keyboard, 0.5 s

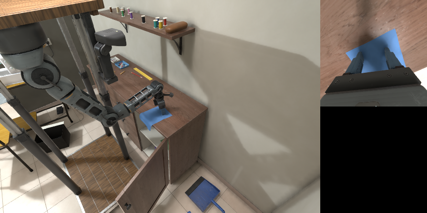R -28 835 880, 12 99 3, 27 0 -96, 62. Camera 1650, -4 67 74, 100 5 0

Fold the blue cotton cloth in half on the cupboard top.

> d49 w44 e14
